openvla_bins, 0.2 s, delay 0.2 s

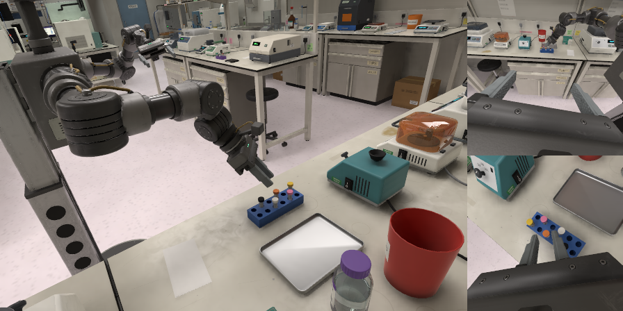R 91 61 738, 68 69 26, -17 49 -85, 27. L -311 -412 1183, 55 63 -55, -83 46 -31, 110. Camera 512, -10 -87 -48

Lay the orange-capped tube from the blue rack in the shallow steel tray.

133 138 133 128 128 128 62 128 128 128 128 128 128 255
